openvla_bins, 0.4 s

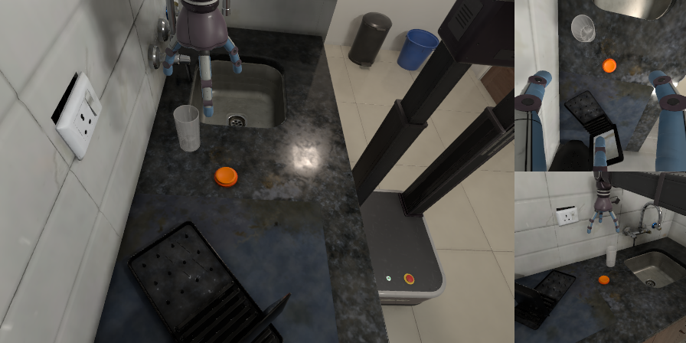R -105 -180 594, -9 57 81, 94 33 -12, 142, tips 0 -82 147, 71 41 147, -71 41 147. Camera 735, 10 -57 -82

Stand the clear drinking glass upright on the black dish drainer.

95 77 160 125 142 147 255 128 128 128 128 128 128 128 128 128
